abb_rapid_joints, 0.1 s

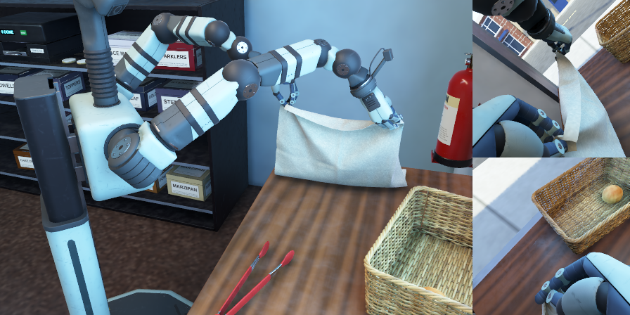R joints 127 7 21 39 56 -35 88, 723 -332 254, 85 10 -52, -28 -75 -60, 0, tips 10 51 97, 17 39 102, 2 51 108, -11 41 102. L joints 135 4 77 85 54 -5 -26, 527 -111 255, 17 -13 -98, -86 47 -21, 0, tips 13 -37 103, 18 -47 105, 3 -45 104, -10 -42 102. Torso joints 604. Camera -61 -1083 673, 36 81 -46, 91 -42 -4
T_ROB_R: MoveAbsJ [126.9,6.5,20.5,39.3,55.9,-35.0,87.6], vmax, fine, tool0;
T_ROB_R: g_MoveTo 0.0;
T_ROB_R: Set_thumb [10.3,50.6,97.4];
T_ROB_R: Set_index [17.4,39.1,102.5];
T_ROB_R: Set_middle [2.4,50.6,107.6];
T_ROB_R: Set_ring [-10.6,41.3,102.4];
T_ROB_L: MoveAbsJ [135.1,3.7,76.7,84.6,54.3,-4.6,-26.4], vmax, fine, tool0;
T_ROB_L: g_MoveTo 0.0;
T_ROB_L: Set_thumb [12.7,-36.6,103.0];
T_ROB_L: Set_index [17.8,-46.7,105.4];
T_ROB_L: Set_middle [3.5,-45.3,104.0];
T_ROB_L: Set_ring [-10.4,-41.9,102.3];
Set_torso [604.3];

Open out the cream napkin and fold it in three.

T_ROB_R: MoveAbsJ [126.3,7.5,17.7,39.3,58.1,-40.3,85.6], vmax, fine, tool0;
T_ROB_R: Set_thumb [13.7,50.5,98.4];
T_ROB_R: Set_index [16.6,37.5,101.9];
T_ROB_R: Set_middle [4.1,40.8,102.6];
T_ROB_R: Set_ring [-10.6,41.2,102.4];
T_ROB_L: MoveAbsJ [133.6,2.4,77.5,87.0,53.1,-3.3,-24.3], vmax, fine, tool0;
T_ROB_L: g_MoveTo 0.3;
T_ROB_L: Set_thumb [13.8,-42.9,100.9];
T_ROB_L: Set_index [16.8,-41.0,102.9];
T_ROB_L: Set_middle [3.6,-44.0,103.4];
T_ROB_L: Set_ring [-10.4,-41.8,102.3];
